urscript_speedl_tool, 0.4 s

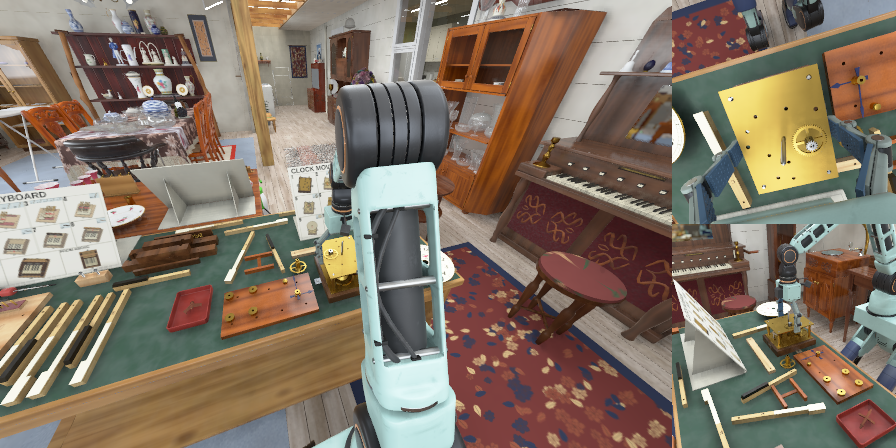R 19 509 533, 0 100 0, -95 0 -31, 129. Base. Camera 603, 0 58 81, 100 0 0

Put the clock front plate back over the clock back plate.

speedl(in_tool([0.000, 0.000, 0.006, 0.00, 0.00, 0.00]), a=5)
rq_move(41)
set_base([0.000, 0.000, 0.000])
